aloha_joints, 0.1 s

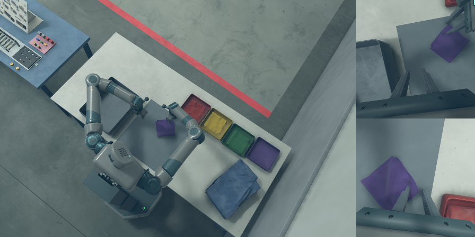R joints 95 8 -120 82 102 -62 -20, 619 2 814, -5 0 -100, 100 -2 -5, 40. L joints 95 46 -98 130 90 -85 82, 463 200 947, 0 0 -100, -3 -100 0, 40. Torso joints 699. Base. Camera -34 -400 2976, 30 16 -94, 58 -81 5
[1.665, 0.812, -1.708, 2.273, 1.572, -1.475, 1.429, 0.31, 1.650, 0.137, -2.101, 1.434, 1.784, -1.083, -0.343, 0.31, 0.699, 0.000, 0.000, 0.000]

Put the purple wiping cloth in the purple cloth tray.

[1.665, 0.811, -1.708, 2.272, 1.573, -1.475, 1.428, 0.31, 1.639, 0.132, -2.098, 1.417, 1.799, -1.098, -0.357, 0.30, 0.698, 0.000, 0.000, 0.000]
